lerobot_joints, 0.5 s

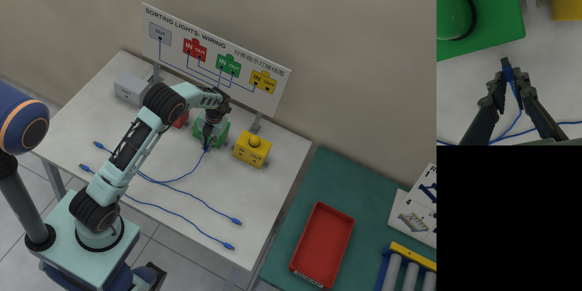R joints 13 44 1 89 -1 49 -11, 561 -114 73, -4 0 -100, 0 -100 0, 14. Torso joints 378. Base. Camera -347 -420 1468, 55 16 -82, 45 -88 13
{"j1.pos": 12.5, "j2.pos": 44.2, "j3.pos": 0.7, "j4.pos": 89.0, "j5.pos": -1.1, "j6.pos": 49.2, "j7.pos": -11.1, "grip.pos": 10, "t1.pos": 377.7, "forward.pos": 0.0, "left.pos": 0.0, "turn_left.pos": 0.0}

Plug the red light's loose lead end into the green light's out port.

{"j1.pos": 12.4, "j2.pos": 46.4, "j3.pos": 0.8, "j4.pos": 85.5, "j5.pos": -1.0, "j6.pos": 50.2, "j7.pos": -10.9, "grip.pos": 0, "t1.pos": 377.8, "forward.pos": 0.2, "left.pos": 0.1, "turn_left.pos": 0.0}
